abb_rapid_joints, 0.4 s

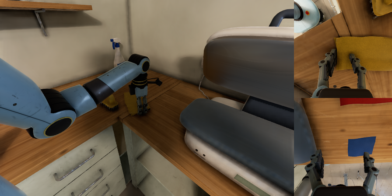R joints 27 26 88 25 -115 -1, 485 -407 109, 0 0 -100, 0 -100 0, 104. L joints 15 24 87 22 -101 152, 450 404 10, 2 3 -100, 45 89 3, 40. Torso joints 553. Camera 134 60 390, 60 57 -56, 69 -72 0
T_ROB_R: MoveAbsJ [26.7,25.5,88.5,25.2,-114.7,-0.8], vmax, fine, tool0;
T_ROB_R: g_MoveTo 104.0;
T_ROB_L: MoveAbsJ [15.0,24.0,87.4,22.4,-100.8,151.7], vmax, fine, tool0;
T_ROB_L: g_MoveTo 39.8;
Set_torso [552.7];

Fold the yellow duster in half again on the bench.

T_ROB_R: MoveAbsJ [26.8,25.3,88.4,24.9,-114.8,-0.8], vmax, fine, tool0;
T_ROB_L: MoveAbsJ [15.4,24.6,85.7,22.4,-99.2,150.9], vmax, fine, tool0;
T_ROB_L: g_MoveTo 26.3;
